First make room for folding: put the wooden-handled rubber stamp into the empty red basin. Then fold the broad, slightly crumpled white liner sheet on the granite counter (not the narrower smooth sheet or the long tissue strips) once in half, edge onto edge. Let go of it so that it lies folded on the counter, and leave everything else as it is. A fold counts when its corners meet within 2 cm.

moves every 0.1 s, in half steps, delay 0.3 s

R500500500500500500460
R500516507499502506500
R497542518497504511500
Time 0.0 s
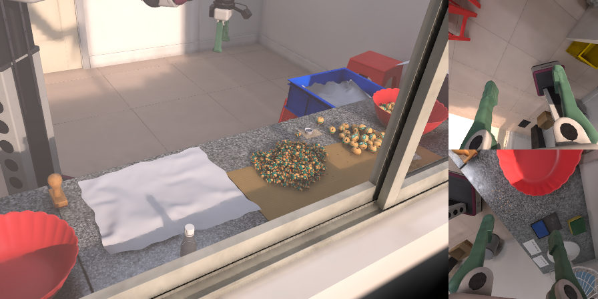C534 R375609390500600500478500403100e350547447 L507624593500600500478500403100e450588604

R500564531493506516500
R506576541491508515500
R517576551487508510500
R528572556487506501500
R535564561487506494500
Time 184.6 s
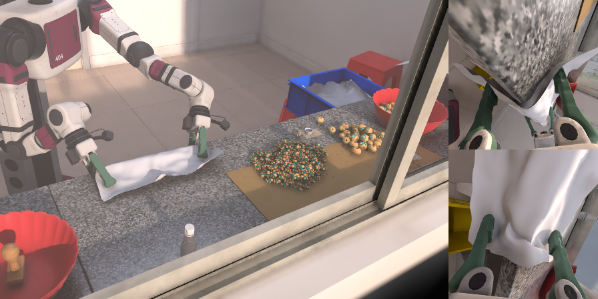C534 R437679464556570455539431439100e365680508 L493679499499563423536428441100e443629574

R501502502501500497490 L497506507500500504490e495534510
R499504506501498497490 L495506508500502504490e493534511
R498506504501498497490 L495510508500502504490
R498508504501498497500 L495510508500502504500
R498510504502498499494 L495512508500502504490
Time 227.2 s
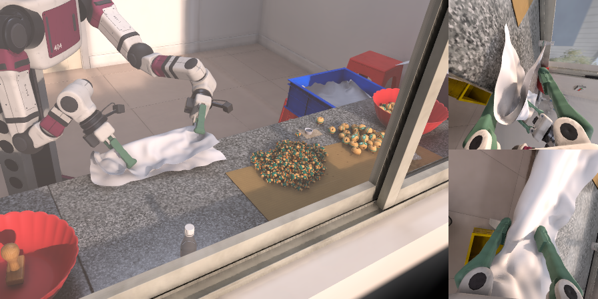C534 R448671483560580493548458423046e374670502 L493659499496536407522409464055e441634582

R502500499500500500528
R502496499
R503490498498500501500
R504484495493500497500
R506478494488502496534
R504472495487502494500
R503468498489500493500
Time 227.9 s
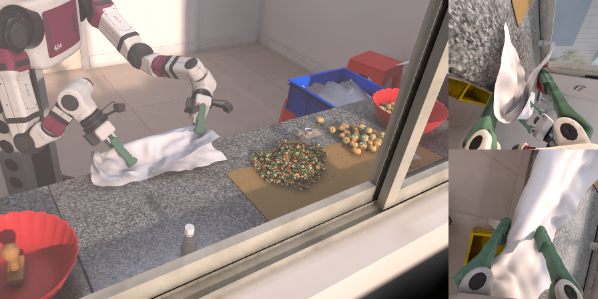C534 R449670482560580492548457424047e375669501 L493659499496536407522409464055e441634582

R501468497490500495500
R500472500492500495500
R500482500
hold
hold
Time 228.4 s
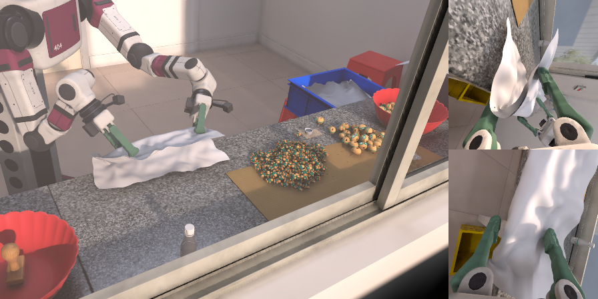C534 R450661481565574483544446429080e381669506 L493659499496536407522409464055e441634582

hold
R500500500498500501500
hold
L501500502500500500520
L502498499
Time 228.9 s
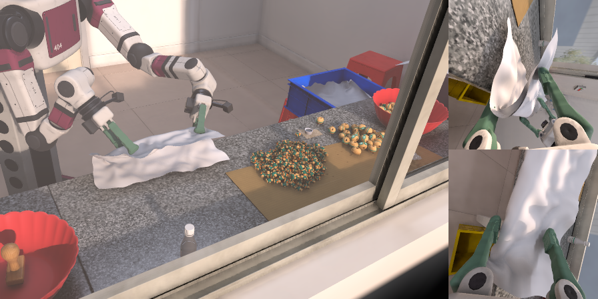C534 R449660481565574483544445429080e382669506 L493659499496536407522409464055e441634582

L501492497500500500536
L498482501
L494478506497500499500
L488484515493500497500
L482494520491498494514
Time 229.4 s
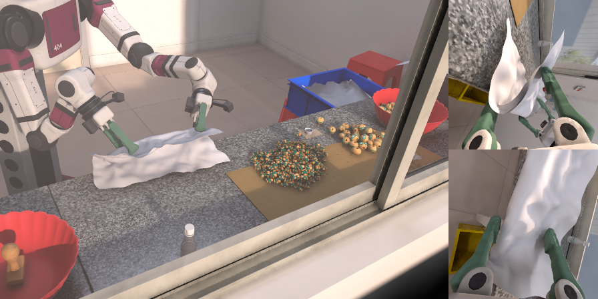C534 R450660481564575482545445429080e382669506 L493657499496536407522409464073e441634582

L481502526490498492500
L480506524488498491500
L484516519485498491500
L488524515482498490470
L491526512482498490500
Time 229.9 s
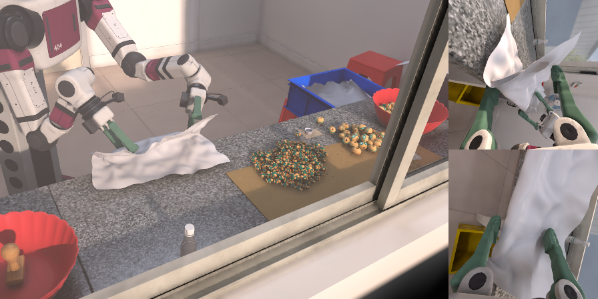C534 R450660481564575483545445429080e382669506 L489655505500528404517406472096e433645585

L493528511485500491500
L494530509488500491500
L497526507489500493500
L499514503
L501504502
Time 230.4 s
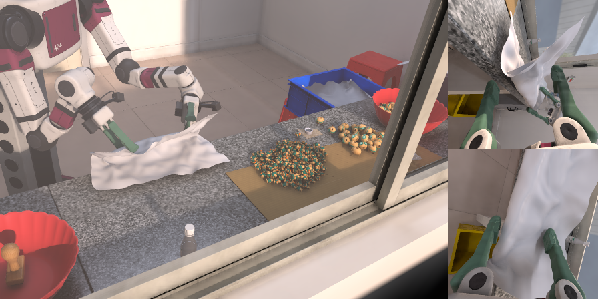C534 R450660481564574482545445429080e382669506 L486663508503513401508401487091e428652590

hold
hold
hold
hold
hold
L498490501496500498482
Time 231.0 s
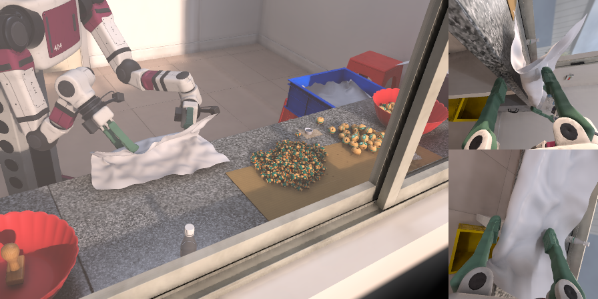C534 R450660481564574482545445429080e382669506 L486664508503511401507401490066e429652591

L498480504492500495478
L500480500492500495500
L505484492495500496500
L509492488
L509496485
L511500484
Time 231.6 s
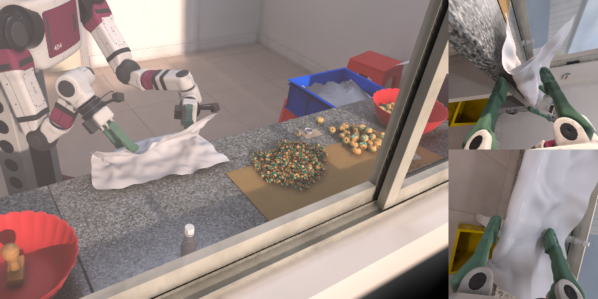C534 R449660481564574482545445429080e382669506 L486661508504506400504400494052e429652591

L509500485
L506500491
hold
hold
L500500500500500500494
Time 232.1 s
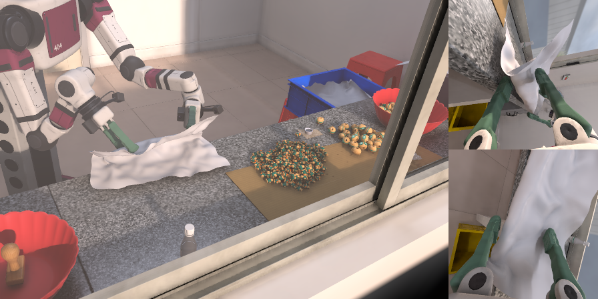C534 R450660481564574482545445429080e382669506 L489660504504506400504400494044e433648589

L500500500
hold
hold
L498500501500500500494
L498502501
L500506500500500500492
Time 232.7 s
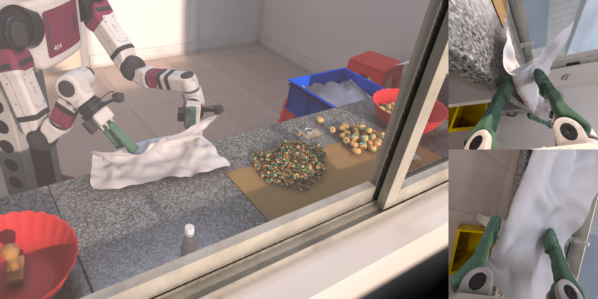C534 R450660481564574483545445429080e382669506 L489660504504506400504400494038e433648589

L500508500
L501506502500500500490
L500506500500500500493
L500506500
L500506500
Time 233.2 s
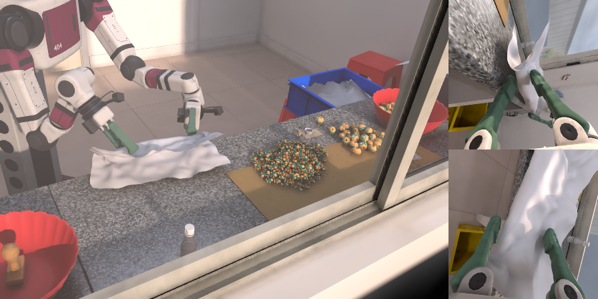C534 R450660481564574482545445429080e382669506 L489662504504506400504400494025e433648589

L500506500
hold
L500502500501500502500
hold
hold
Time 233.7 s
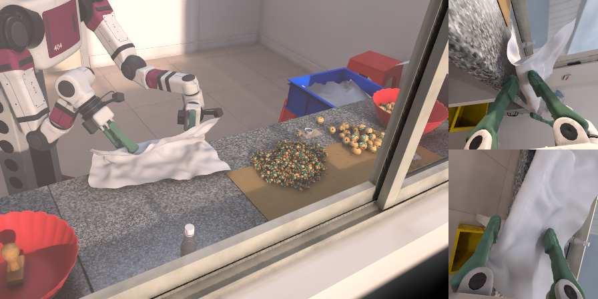C534 R450660481564574482545445429080e382669506 L489663504504506400504400494019e433648589

hold
hold
R503504493504500500497 L495500519
R505508485508498502492 L492500536
R506508482508498502500 L490498541
R507504481506500501500 L493498542
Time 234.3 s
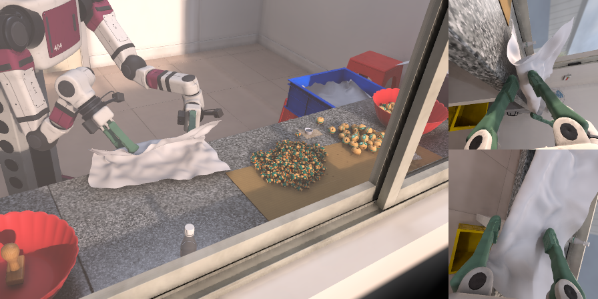C534 R450660481565574483545445429080e381669504 L489663505503506400504400494019e432649590

R507502481504500502500 L497496544
R509502480504500502500 L501492544
R509502480504500502500 L506488543
R506502480504500502500 L510482546
R507502481504500502500 L511478545
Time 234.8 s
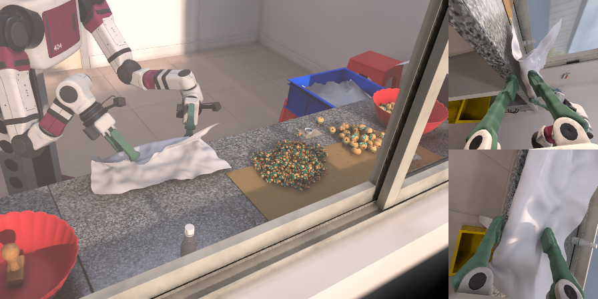C534 R452662476563577488546450426072e377665489 L487663516504507400504400494019e428656597

R507502481503500501500 L513478544
L514480541
R501500497502500499500 L512484535
L508490521
hold
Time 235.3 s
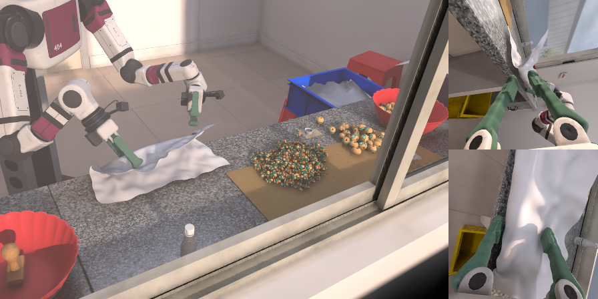C534 R454663471561578490547454425072e375661480 L490658529504507400504400494019e430657606

hold
hold
hold
R499496503511500510500
R499494503523500519497
R498494501529500520500
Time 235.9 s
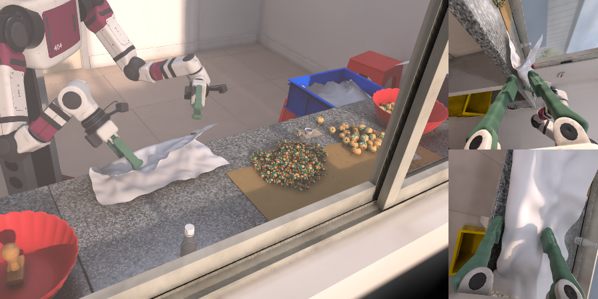C534 R454663471562578491547454424072e374661480 L492656532504506400504400494019e431657608

R498494501529500520500
R498494501527500521500
R498496501527500521493
R499498498527500521500
R501498494527500521490
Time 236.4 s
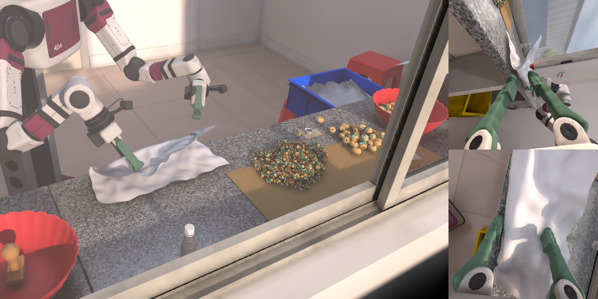C534 R454661471548587508552479417069e376647464 L492656532504506400504400494019e431657608

R505498492527500521500
R505500490527500521490
R507504489527500521500
R505506490526500519490
R506510491518498514490
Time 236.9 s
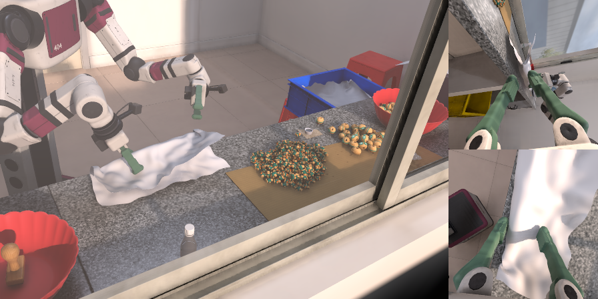C534 R454661470529590532553512416053e383638458 L492656532504506400504400494019e431657608

R505516492508498509490
R503520493495500503492
R503520493487500498500
R502512496491500496500
hold
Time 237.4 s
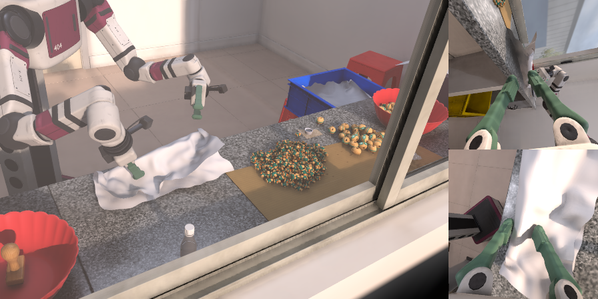C534 R456664467517586547550534420034e390636459 L492656532504506400504400494019e431657608

hold
hold
hold
hold
R500504500501500502509
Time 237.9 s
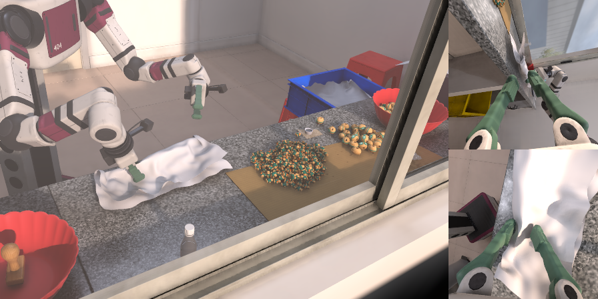C534 R456666466518589542551528419030e390638461 L492656533504506400504400494019e431657608

R498504504
R496502505504500502516
R494500506507500503500
R495498508506500506522
R495498508506500506500
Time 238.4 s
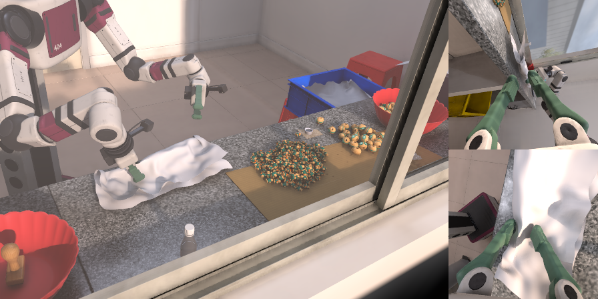C534 R456666467518589543551529419030e390638461 L492656533504506400504400494019e431657608

R497498507507500503516
R496498505507500503500
R496498505505500504511
R497498507505500504500
R497498507505500504500
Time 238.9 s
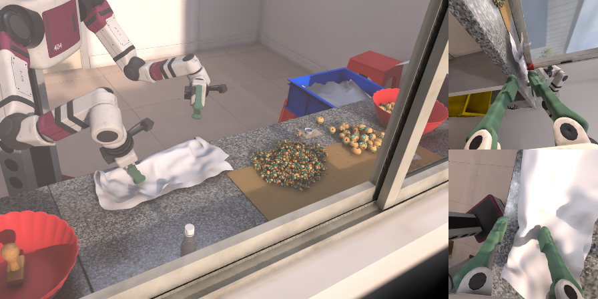C534 R455665469514586548550536421061e390637460 L492656533504506400504400494019e431657608

R498500504
hold
hold
R498502504
R495504508
R494504509
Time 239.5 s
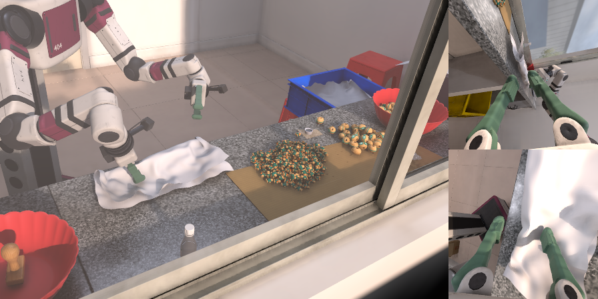C534 R454664470512585551549539422069e391636460 L492656532504506400504400494019e431657608

R493504511
R493502511
R493502511
R493504511
R495502510
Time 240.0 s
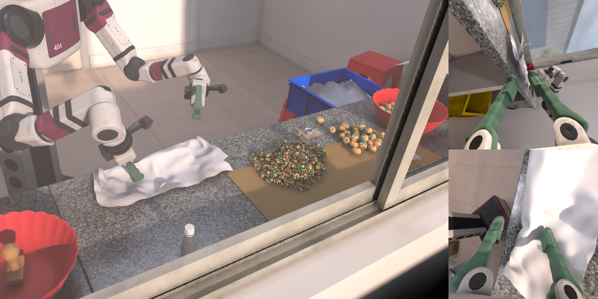C534 R453664472512586550549539422069e389637460 L492656533504506400504400494019e431657608

hold
R499504503
hold
hold
L496496474509504499481
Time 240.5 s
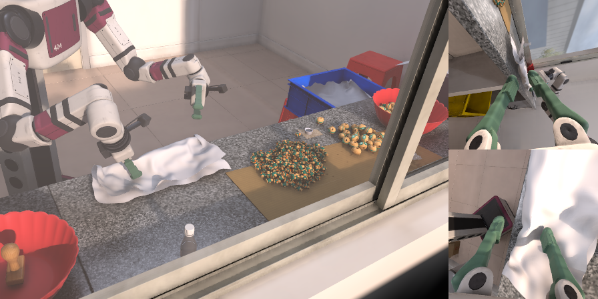C534 R451664474512586550549539422069e388638460 L492656533504506400504400494019e431657608

L490492450520508497500
L487488430526510496500
L485488420528510497500
L485488420530510495500
L487490426530510495500
L493496439522508498500
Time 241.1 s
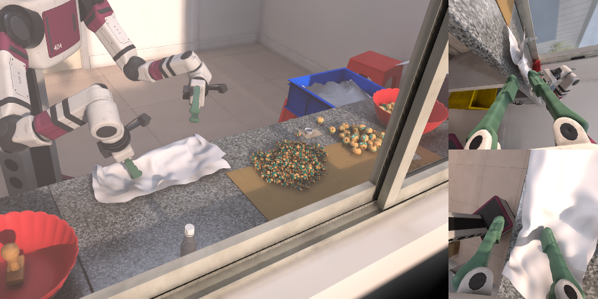C534 R451664474512586550549539422069e387638460 L489654518497523403501403477016e434651595

L498502447513506499500
L502510454509504499500
L504518460508504497500
L504528476
L504536491
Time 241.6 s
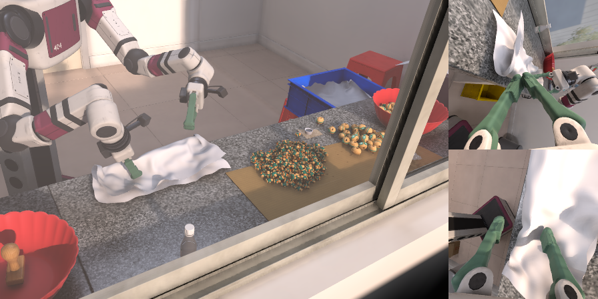C534 R451664474512586550549539422069e387638460 L487653502490540409496408460000e439637582

L503540501
L504538502
L503530501
L503522501
L504520502
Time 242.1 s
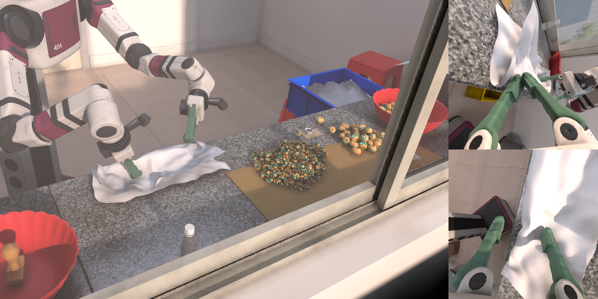C534 R451664474512586550549539422069e387638460 L487661499489542410495409458000e440634580

L504522502
hold
L503514505
hold
hold
